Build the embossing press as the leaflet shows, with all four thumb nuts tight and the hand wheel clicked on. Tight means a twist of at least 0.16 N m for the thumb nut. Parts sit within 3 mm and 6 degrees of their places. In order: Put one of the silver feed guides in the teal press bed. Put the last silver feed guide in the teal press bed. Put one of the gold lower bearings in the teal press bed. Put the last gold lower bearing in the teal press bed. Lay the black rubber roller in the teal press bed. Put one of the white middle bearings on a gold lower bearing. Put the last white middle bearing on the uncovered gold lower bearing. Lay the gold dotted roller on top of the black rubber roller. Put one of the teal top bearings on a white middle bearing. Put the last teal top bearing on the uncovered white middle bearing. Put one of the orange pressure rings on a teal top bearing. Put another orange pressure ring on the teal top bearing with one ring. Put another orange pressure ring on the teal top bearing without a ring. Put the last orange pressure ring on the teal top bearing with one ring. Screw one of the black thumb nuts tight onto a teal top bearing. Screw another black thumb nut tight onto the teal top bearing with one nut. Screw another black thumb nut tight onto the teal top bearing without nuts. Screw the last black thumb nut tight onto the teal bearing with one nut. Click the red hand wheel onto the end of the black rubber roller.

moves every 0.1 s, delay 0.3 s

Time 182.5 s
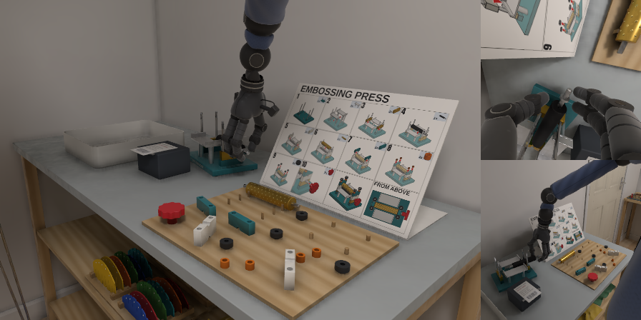C517 R506574519489596527440516421043t500467676i515532678m485532678e521437400

R502499495505494501500
hold
hold
Rt500503500i500497500m500496500
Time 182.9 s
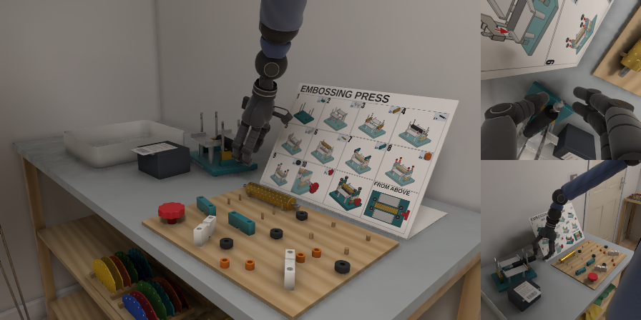C517 R509575515481592536455524414043t500467676i515532678m485532678e521437391

R498498501501501501500t500504500i500496500m500495500
Rt500504500i500496500m500495500
R499498500t500504500i500496500m500495500
Rt500504500i500496500m500495500
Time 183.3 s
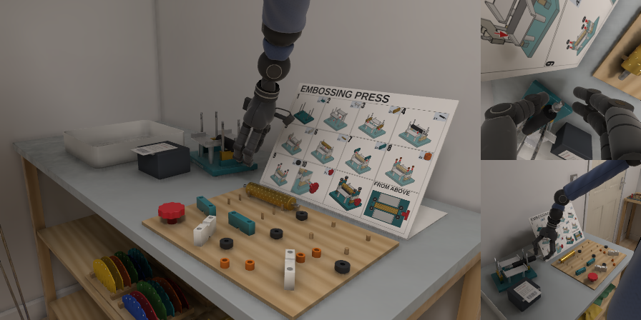C517 R509574515481591537454525415038t500469676i515530678m485529678e521437390

Rt500504500i500496500m500495500
Rt500504500i500496500m500495500
Rt500504500i500496500m500495500
Rt500504500i500496500m500495500
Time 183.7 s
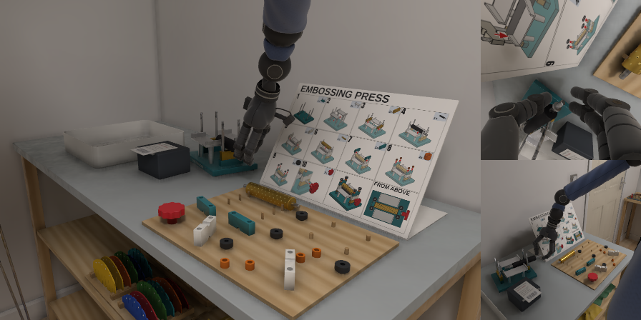C517 R509574515480591537454525415029t500474676i515525678m485524678e521437390

Rt500504500i500496500m500495500
Rt500504500i500496500m500495500
Rt500504500i500496500m500495500
Rt500504500i500496500m500495500
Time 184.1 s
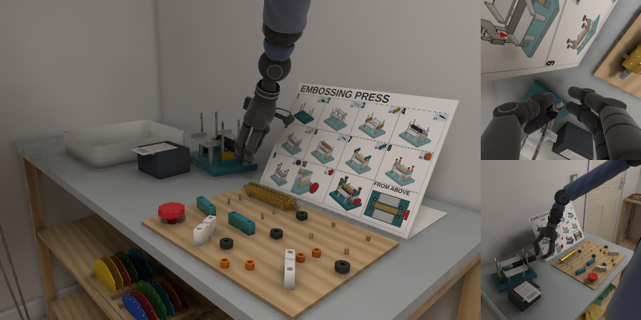C517 R509574515480591537454525415017t500479676i515520678m485518678e521437390

Rt500504500i500496500m500495500
Rt500504500i500496500m500495500
Rt500504501i500496501m500495500
Rt500499500i500496500m500500499
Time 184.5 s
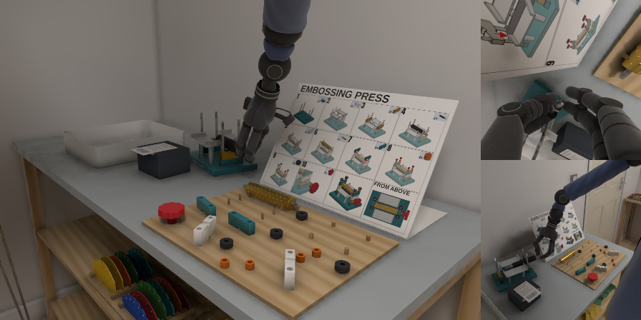C517 R509574515480591537454525415009t500483676i515516678m485513678e521437390

Rt500499500i500495500m500500499
Ri500494500
Rt500508497i500496498m500493498
Rt500513495i500494496m500489496
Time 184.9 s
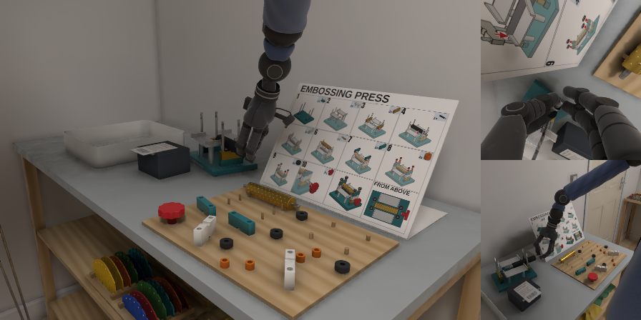C517 R509574515480591537454525415004t500485677i515512678m485511679e521437390

Rt500510497i500497498m500491497
Rt500507497
Rm500490496
Rt500507497m500489496
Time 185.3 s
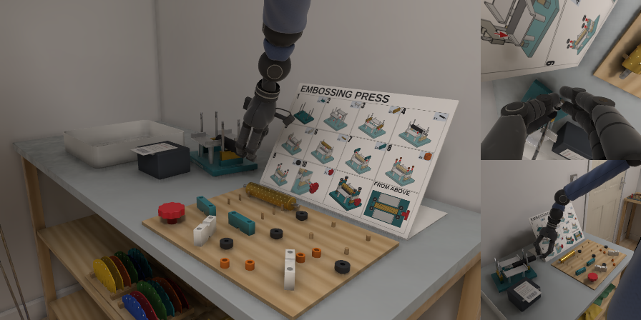C517 R509574515480591537454525415000t500488676i515505675m485511678e521437390

Rt500508497i500499499
hold
Rt500509496m500488495
Ri500499499
hold
Rt500510496m500487495
R497498502i500498500
R495498507
R493499513i500498499m500486494
R490499518t500511495i500497498m500484493
R488499521
